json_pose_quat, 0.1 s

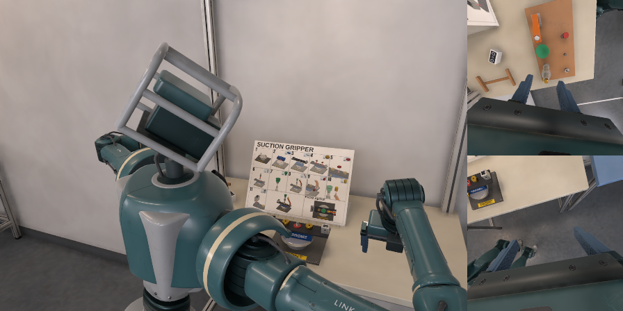R 398 -300 1104, 34 18 -92, 47 -88 0, 110. L 348 510 1009, 2 -1 -100, -100 -7 -1, 48. Base. Camera -257 -634 1644, 52 76 -39, 81 -59 -6
{"right": {"position": [0.398, -0.300, 1.104], "rotation": [0.045, -0.951, -0.237, -0.192], "gripper": 0.110}, "left": {"position": [0.348, 0.510, 1.009], "rotation": [0.002, -0.731, 0.682, -0.009], "gripper": 0.048}, "base": [0.000, 0.000, 0.000]}

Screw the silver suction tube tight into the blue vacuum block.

{"right": {"position": [0.399, -0.300, 1.104]}, "left": {"position": [0.342, 0.524, 0.993], "rotation": [-0.001, -0.758, 0.653, 0.000]}}
